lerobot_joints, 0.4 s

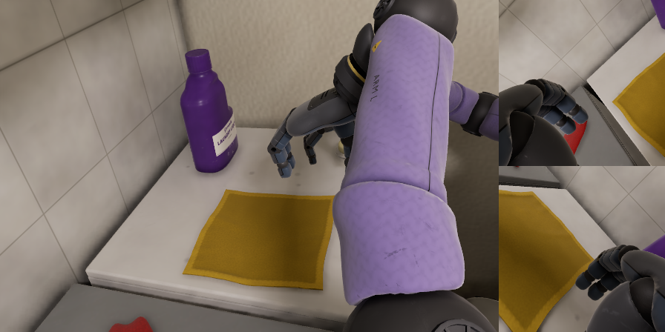R joints 60 62 -20 119 68 -89 24, 534 -343 107, 5 2 -100, 97 23 5, 65, tips 17 0 106, 26 81 107, 7 81 107. L joints 127 3 -69 87 75 -109 78, 502 -38 285, 0 1 -100, -100 2 0, 65, tips 17 0 106, 26 -81 107, 7 -81 107. Torso joints 204. Camera 413 397 580, 32 -78 -54, -94 -30 -13
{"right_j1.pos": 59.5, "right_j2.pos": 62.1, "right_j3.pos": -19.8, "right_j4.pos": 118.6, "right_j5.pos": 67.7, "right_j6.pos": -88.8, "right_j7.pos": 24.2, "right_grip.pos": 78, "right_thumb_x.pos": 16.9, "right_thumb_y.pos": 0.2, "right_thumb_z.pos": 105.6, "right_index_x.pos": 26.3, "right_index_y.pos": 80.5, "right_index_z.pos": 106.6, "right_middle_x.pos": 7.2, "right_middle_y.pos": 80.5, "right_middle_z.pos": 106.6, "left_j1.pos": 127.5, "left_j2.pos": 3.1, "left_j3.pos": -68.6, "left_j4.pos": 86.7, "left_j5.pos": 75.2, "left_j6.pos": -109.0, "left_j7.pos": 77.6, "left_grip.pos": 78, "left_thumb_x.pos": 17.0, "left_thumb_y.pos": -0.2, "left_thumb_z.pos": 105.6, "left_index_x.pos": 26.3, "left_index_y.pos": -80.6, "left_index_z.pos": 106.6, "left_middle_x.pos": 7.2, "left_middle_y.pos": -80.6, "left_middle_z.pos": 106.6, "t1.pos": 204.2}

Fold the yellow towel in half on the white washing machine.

{"right_j1.pos": 55.1, "right_j2.pos": 63.1, "right_j3.pos": -19.5, "right_j4.pos": 119.5, "right_j5.pos": 66.1, "right_j6.pos": -85.2, "right_j7.pos": 24.3, "right_grip.pos": 61, "right_thumb_x.pos": 16.8, "right_thumb_y.pos": 11.6, "right_thumb_z.pos": 105.9, "right_index_x.pos": 26.3, "right_index_y.pos": 71.2, "right_index_z.pos": 106.8, "right_middle_x.pos": 7.2, "right_middle_y.pos": 73.2, "right_middle_z.pos": 106.8, "left_j1.pos": 124.0, "left_j2.pos": 5.8, "left_j3.pos": -82.2, "left_j4.pos": 96.6, "left_j5.pos": 73.3, "left_j6.pos": -94.7, "left_j7.pos": 84.9, "left_grip.pos": 61, "left_thumb_x.pos": 16.9, "left_thumb_y.pos": -11.7, "left_thumb_z.pos": 105.9, "left_index_x.pos": 26.3, "left_index_y.pos": -71.3, "left_index_z.pos": 106.7, "left_middle_x.pos": 7.2, "left_middle_y.pos": -73.3, "left_middle_z.pos": 106.7, "t1.pos": 204.1}
